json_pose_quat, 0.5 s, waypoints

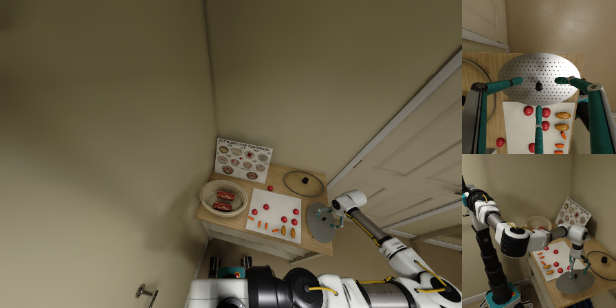R 362 -595 144, 0 -1 -100, -73 69 0, 79, tips 0 -47 200, 40 23 199, -40 23 199. Base. Camera 47 -13 1195, 61 1 -79, 0 -100 -1
{"arm": {"position": [0.362, -0.595, 0.144], "rotation": [0.001, 0.395, -0.919, 0.003], "gripper": 0.079, "thumb": [0.000, -0.047, 0.200], "index": [0.040, 0.023, 0.199], "middle": [-0.040, 0.023, 0.199]}, "base": [0.000, 0.000, 0.000]}

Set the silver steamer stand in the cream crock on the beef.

{"arm": {"position": [0.364, -0.593, 0.114], "gripper": 0.041, "thumb": [0.000, -0.029, 0.199], "index": [0.022, 0.013, 0.198], "middle": [-0.022, 0.013, 0.198]}, "base": [0.000, 0.001, 0.000]}
